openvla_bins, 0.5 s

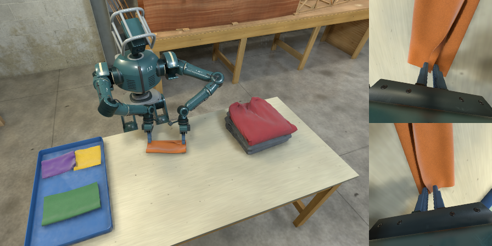R -229 115 1467, 1 96 28, 3 28 -96, 13. L -6 123 1461, 2 96 29, -3 -29 96, 13. Base. Camera 1938, 0 -71 -70

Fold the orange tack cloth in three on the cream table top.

128 128 126 128 128 128 139 127 127 124 128 128 128 138 128 128 128
